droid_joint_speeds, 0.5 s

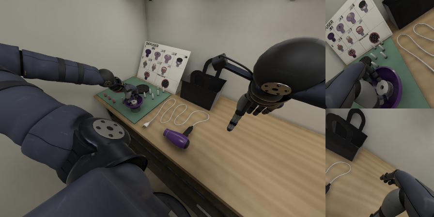R joints 113 7 -84 107 -102 98 -82, 435 76 235, 0 0 -100, 100 0 0, 96, tips 15 -12 123, 21 106 124, 4 106 125, -13 107 122, -28 104 102. L joints 45 132 -74 127 81 -24 33, 294 545 77, 0 0 -100, -94 -34 0, 19, tips 17 -23 124, 16 -69 126, 7 -45 62, -10 -43 56, -22 -42 51. Torso joints 581. Base. Head 49 44. Camera 104 62 496, 47 54 -70, 76 -65 0

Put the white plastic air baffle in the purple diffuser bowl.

[0.00, -0.01, 0.00, -0.01, 0.00, 0.00, -0.01, 0.00, 0.000, 0.000, 0.000, 0.000, 0.000, 0.000, 0.000, 0.000, 0.000, 0.000, 0.000, 0.000, 0.000, 0.000, 0.000, 0.01, -0.04, -0.05, -0.01, -0.10, 0.02, 0.07, 0.96, 0.000, 0.000, 0.000, 0.000, 0.000, 0.000, 0.000, 0.000, 0.000, 0.000, 0.000, 0.000, 0.000, 0.000, 0.000, -0.001, 0.000, 0.000, 0.000, 0.00, 0.00]
